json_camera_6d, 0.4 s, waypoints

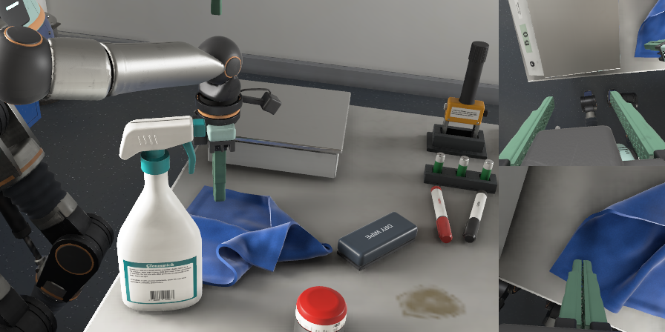R -49 41 1025, -2 84 54, 17 53 -83, 1. L -44 -286 1086, -3 84 54, -23 52 -83, 80. Camera 611, 3 -84 -54
{"right": {"position": [-0.049, 0.041, 1.025], "rotation": [0.985, -0.073, 0.155, 0.169, 0.534, -0.829], "gripper": 0.001}, "left": {"position": [-0.044, -0.286, 1.086], "rotation": [0.973, 0.151, -0.176, -0.230, 0.516, -0.825], "gripper": 0.080}}

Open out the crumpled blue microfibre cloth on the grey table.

{"right": {"position": [-0.049, 0.049, 1.029], "rotation": [0.986, -0.076, 0.151, 0.168, 0.533, -0.829], "gripper": 0.005}, "left": {"position": [-0.044, -0.286, 1.086], "rotation": [0.973, 0.151, -0.176, -0.230, 0.516, -0.825], "gripper": 0.080}}
